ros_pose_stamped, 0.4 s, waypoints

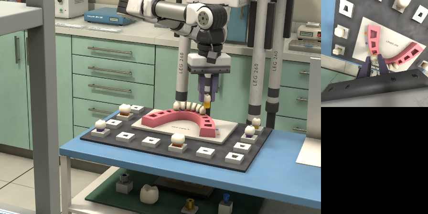R 699 193 108, 0 0 -100, 65 -76 0, 20. Camera 2031 738 554, -84 -44 -32, -47 88 3
pose: {position: {x: 0.6990, y: 0.1933, z: 0.1076}, orientation: {x: -0.939, y: -0.345, z: -0.002, w: 0.001}}
gripper: {position: 0.0205}

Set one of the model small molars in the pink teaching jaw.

pose: {position: {x: 0.6984, y: 0.1924, z: 0.0974}, orientation: {x: -0.939, y: -0.345, z: -0.003, w: 0.001}}
gripper: {position: 0.0146}
